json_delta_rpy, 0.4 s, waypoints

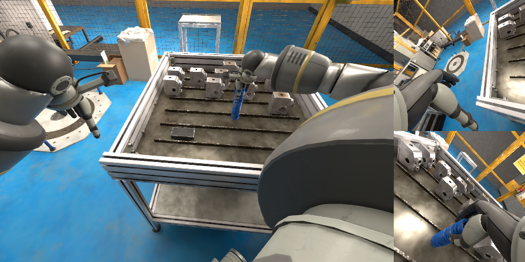R 559 -555 149, 0 0 -100, 71 -71 0, 27, tips 12 19 104, 17 56 105, 4 61 105, -10 57 102, -23 56 92. L 596 -39 274, 0 0 -100, -100 0 0, 81, tips 13 10 103, 18 -89 104, 3 -89 105, -11 -90 102, -24 -88 86. Camera 210 -51 550, 53 -44 -73, -64 -77 0

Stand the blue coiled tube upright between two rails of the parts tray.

{"right": {"position": {"x": 5.7, "y": 3.9, "z": -20.9}, "grip": 0.13, "thumb": {"thumb_x": 1.0, "thumb_y": 25.5, "thumb_z": -8.5}, "index": {"index_x": -0.9, "index_y": -8.3, "index_z": -2.0}, "middle": {"middle_x": -0.1, "middle_y": -12.0, "middle_z": -4.0}, "ring": {"ring_x": 0.6, "ring_y": -3.9, "ring_z": -1.0}, "little": {"little_x": 0.0, "little_y": -1.5, "little_z": 0.0}}, "left": {"position": {"x": 0.0, "y": -0.1, "z": -0.1}}}
